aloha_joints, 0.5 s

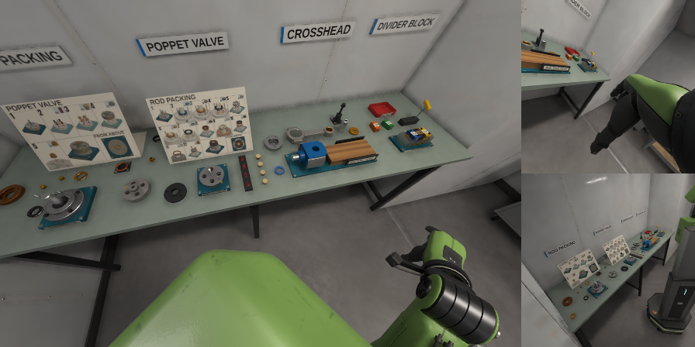R joints -3 10 143 -83 14, 453 -196 205, 34 -2 -94, 93 -12 34, 72, tips 15 -12 123, 15 106 124, 6 43 74, -10 40 66. Torso joints 804. Base. Head 42 56. Camera 103 46 696, 41 37 -83, 67 -75 0
[-0.060, 0.182, 2.488, -1.447, 0.242, 0.75, 0.015, -0.012, 0.123, 0.015, 0.106, 0.124, 0.006, 0.043, 0.074, -0.010, 0.040, 0.066, 0.804, 0.000, 0.000, 0.000, 0.729, 0.984]

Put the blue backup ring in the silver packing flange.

[-0.062, 0.181, 2.488, -1.445, 0.241, 0.74, 0.015, -0.012, 0.123, 0.016, 0.106, 0.124, 0.006, 0.043, 0.074, -0.010, 0.040, 0.066, 0.804, -0.001, 0.000, 0.307, 0.729, 0.984]
